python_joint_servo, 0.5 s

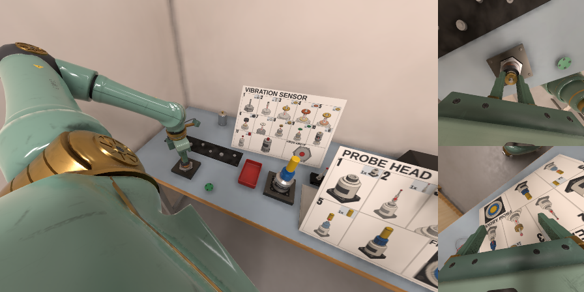R joints 123 32 -122 80 -92 95 -172, 548 -226 250, 0 0 -100, -5 100 0, 110. L joints 33 105 -58 127 101 -67 -146, 271 458 78, 1 -1 -100, -22 -98 1, 25. Torso joints 366. Base. Head 48 45. Camera 111 61 545, 47 53 -71, 74 -67 0
right.servo_j([2.149, 0.556, -2.127, 1.397, -1.613, 1.652, -3.010])
right.gripper.move(0.110)
left.servo_j([0.573, 1.833, -1.020, 2.216, 1.763, -1.175, -2.545])
left.gripper.move(0.025)
torso.move(0.366)
base.move(0.000, 0.000, 0.000)
head.move(0.836, 0.784)

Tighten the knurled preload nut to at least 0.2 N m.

right.servo_j([2.149, 0.557, -2.127, 1.398, -1.613, 1.652, -3.010])
left.servo_j([0.574, 1.833, -1.018, 2.217, 1.766, -1.179, -2.625])
left.gripper.move(0.019)
